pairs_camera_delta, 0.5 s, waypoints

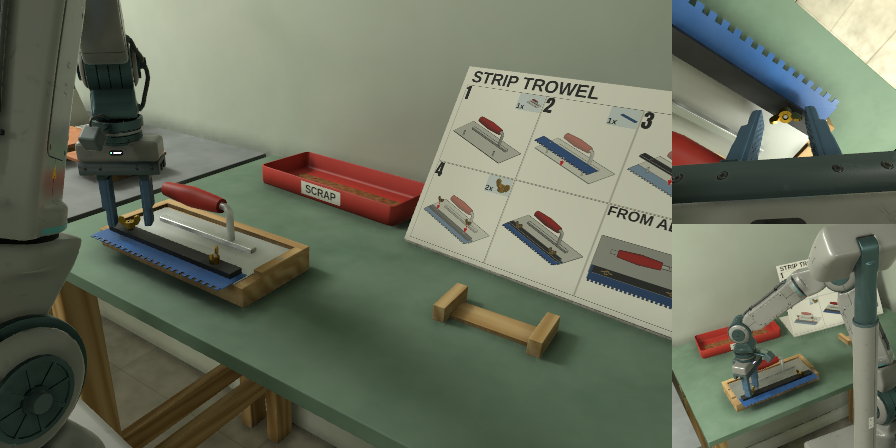R -308 -11 852, -1 92 40, -100 2 -7, 42. Base. Camera 396, 1 -92 -40

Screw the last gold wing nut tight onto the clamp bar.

position x=+1 y=+0 z=+0 rotation rx=+0.9 ry=-64.2 rz=-27.9 | base forward=+0 left=+0 turn_left=+0.0
